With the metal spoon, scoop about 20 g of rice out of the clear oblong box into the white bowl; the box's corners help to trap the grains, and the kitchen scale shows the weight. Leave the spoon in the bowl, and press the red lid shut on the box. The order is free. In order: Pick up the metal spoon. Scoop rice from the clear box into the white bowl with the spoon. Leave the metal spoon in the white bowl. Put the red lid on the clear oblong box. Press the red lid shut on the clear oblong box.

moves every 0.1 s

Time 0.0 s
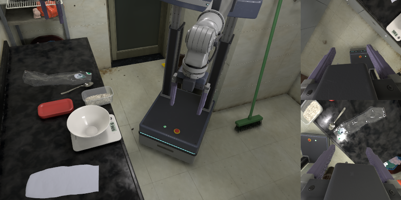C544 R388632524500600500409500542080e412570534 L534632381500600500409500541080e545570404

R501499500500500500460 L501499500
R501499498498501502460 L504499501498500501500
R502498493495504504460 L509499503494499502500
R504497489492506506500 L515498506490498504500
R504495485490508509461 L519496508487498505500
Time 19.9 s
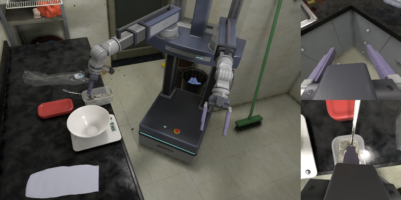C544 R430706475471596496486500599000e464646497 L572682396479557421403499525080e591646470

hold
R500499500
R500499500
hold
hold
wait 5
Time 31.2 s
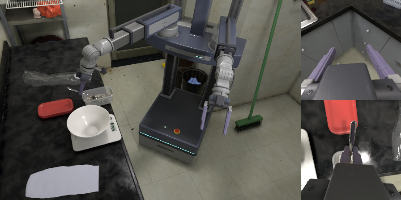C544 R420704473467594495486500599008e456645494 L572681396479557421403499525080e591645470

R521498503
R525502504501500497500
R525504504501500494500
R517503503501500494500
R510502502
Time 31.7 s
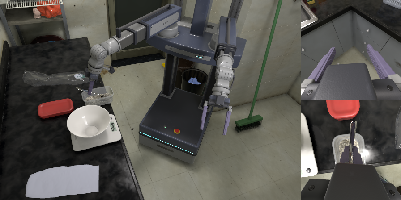C544 R431705475472596497486499599008e464645496 L572681396479557421403499525080e591645470

R505501501500500497500
R504502501500500496500
R501503501501500493500
R498504500501500491500
R496503500501500490500
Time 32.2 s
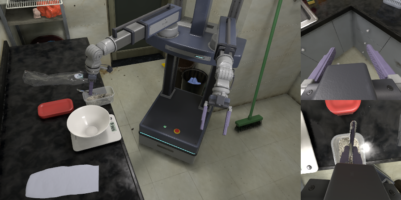C544 R431707475483599498486500599008e460645496 L572681396479557421403499525080e591645470

R496503500501500490500
R497502500502500490500
R498501500502500489500
R497500500501500489500
R496499499501500489500
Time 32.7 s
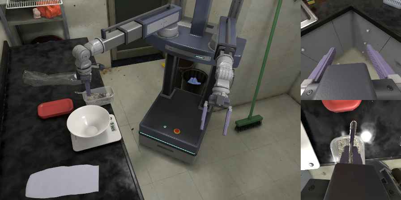C544 R430708475503600501486500599008e447645493 L572681396479557421403499525080e591645470

R496498499501500488500
R495496500502501487500
R493495500502500487500
R491493500502500486500
R492491501502500485500
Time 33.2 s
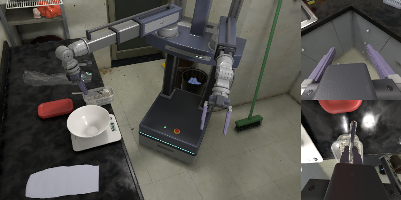C544 R426705474527596504486499599008e430645489 L572681396479557421403499525080e591645470

R493490501502500486500
R496490501501500488500
R498492501501500492500
R500495501501500496500
hold
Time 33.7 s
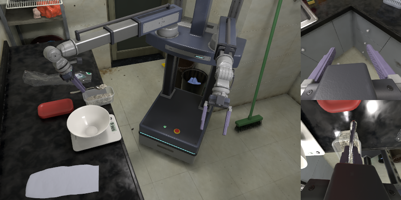C544 R424702475542591507486499599008e418645487 L572681396479557421403499525080e591645470

hold
hold
hold
hold
hold
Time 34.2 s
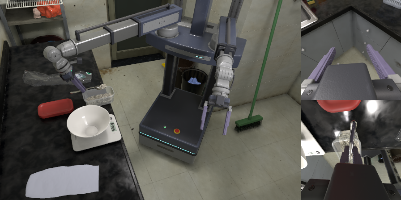C544 R424702475541591507486499599008e418645487 L572681396479557421403499525080e591645470

R501499501
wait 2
R500499500
R500498500
R500494500e499495501 L501494500e500495500
R500486500e500487501 L501486500e500487500
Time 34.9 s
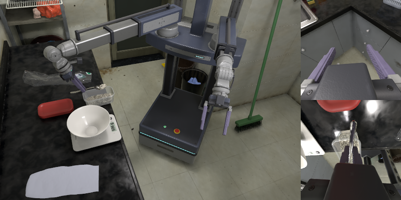C544 R424701475541591507486499599008e418644487 L572681396479557421403499525080e591644470

R501477500e498481501 L501478501e500481501
R501472500e497477500 L500473501e500477502
R500471500e497477500 L500472500e500477502
R500474500e499478501 L500475500e500478500
R500480500e502480502 L501481500e500480499
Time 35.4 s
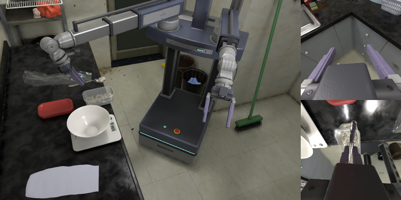C544 R424689475542590507486499599008e417633487 L572668396479557420403499525080e591633470

R501489500e502489501 L501490500e500489499
hold
L500500500
hold
hold
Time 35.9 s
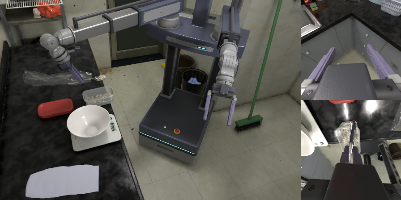C544 R424687475541591507486499599008e418630487 L572666396479557421403499525080e591630470

R499498489499501500500
R498498476499502500500
R496499464500503500500
R495499455500504500500
R495498451500504500500
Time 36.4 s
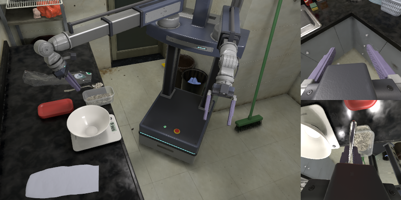C544 R423687458542591504491499600008e416630475 L572666396479557421403499525080e591630470

R495498450499504500500
R496498450499504500500
R496498451499504500500
R495498450499504500500
R495499453500503501500
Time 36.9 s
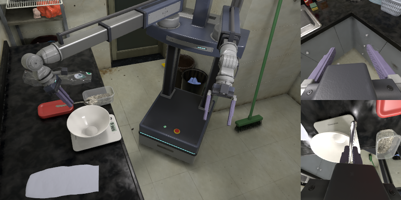C544 R421687431542591501498500600008e412630452 L572666396479557421403499525080e591630470

R496503461500503506500
R497508473499502512500
R499509487499501516500
R500509497500501518500
R501507501500500519500
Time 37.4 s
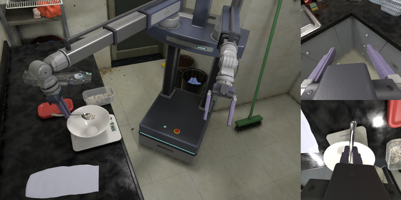C544 R420691421522598499500500600008e422630441 L572666396479557421403499525080e591630470

R502504501500500519500
R504501500501500520500
R505498500501500519500
R506495500500500519500
R506492501500500519500
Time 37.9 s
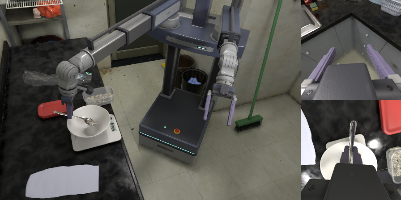C544 R422692421483598500500501600008e444630443 L572666396479557421403499525080e591630470

R506489501500500519500
R507486500501500519500
R508483500501500519500
R509481500500500519500
R510478501500500519500
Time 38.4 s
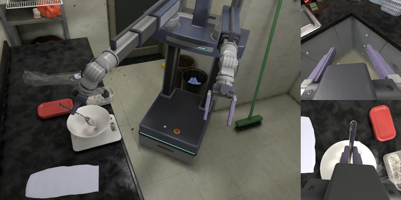C544 R426684421449586499500501600008e466630444 L572666396479557421403499525080e591630470

R511475501500500519500
R513473500500500519500
R513471500501500519500
R513468501501501519500
R511469504500501518500
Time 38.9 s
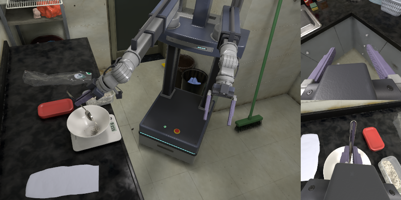C544 R433670421422563500500500600008e487630445 L572666396479557421403499525080e591630470

R505476512500500513500
R498485520500499507500
R494492526500498503500
R493496529500496502500
R494498535500490501500
